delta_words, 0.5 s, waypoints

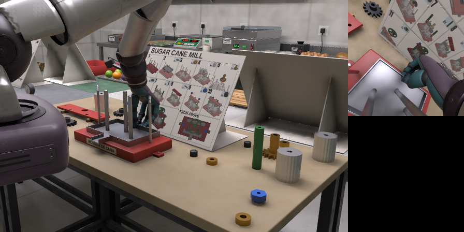R -116 345 1095, -21 95 -21, 57 29 77, 0, tips 15 39 124, 21 53 125, 4 53 126, -13 50 122, -28 51 109. Base. Camera 391, 0 28 96, 100 -1 0

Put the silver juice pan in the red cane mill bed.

R left 1 up 3 tipaway 0 open 16t500492500i500509500m500509500r500513500l500511500 B500500500
